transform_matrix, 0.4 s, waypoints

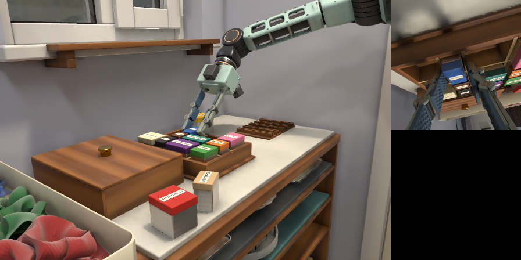R 636 47 860, 0 69 -73, -100 0 0, 37. Camera 112 670 1080, 62 -74 -27, -77 -64 -3
matrix: 0.000 -1.000 0.002 0.636 -0.725 0.002 0.688 0.047 -0.688 -0.002 -0.725 0.860; gripper: 0.037

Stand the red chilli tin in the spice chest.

matrix: -0.007 -1.000 0.003 0.636 -0.725 0.007 0.689 0.047 -0.689 0.002 -0.725 0.880; gripper: 0.036
